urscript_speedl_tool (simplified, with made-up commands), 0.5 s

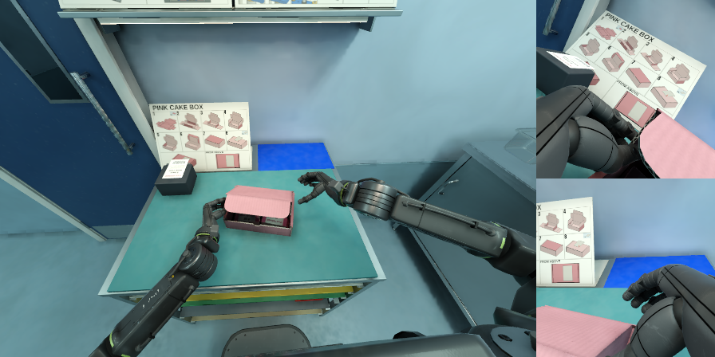R 100 410 347, -73 67 13, 14 -4 99, 68, tips 12 -1 105, 17 79 105, 4 80 106, -11 80 102, -23 79 90. L -133 480 350, 60 27 75, 76 10 -65, 2, tips 14 -34 104, 18 -51 108, 3 -48 107, -11 -44 102, -23 -40 92. Base. Head -5 46. Camera 1452, 0 72 69, 100 0 0

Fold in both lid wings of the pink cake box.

right: speedl(in_tool([0.221, -0.012, 0.135, 0.35, -0.61, -0.38]), a=5)
right: rq_move(39)
right: set_thumb([0.000, 0.000, 0.000])
right: set_index([0.000, 0.000, 0.000])
right: set_middle([0.000, 0.000, 0.000])
right: set_ring([0.000, 0.000, 0.000])
right: set_little([0.000, 0.000, 0.000])
left: speedl(in_tool([0.000, -0.001, 0.000, 0.00, 0.00, 0.00]), a=5)
left: rq_move(254)
left: set_thumb([0.000, 0.000, 0.000])
left: set_index([0.000, 0.000, 0.000])
left: set_middle([0.000, 0.000, 0.000])
left: set_ring([0.000, 0.000, 0.000])
left: set_little([0.000, 0.000, 0.000])
set_base([0.000, 0.000, 0.000])
set_head([0.00, 0.00])
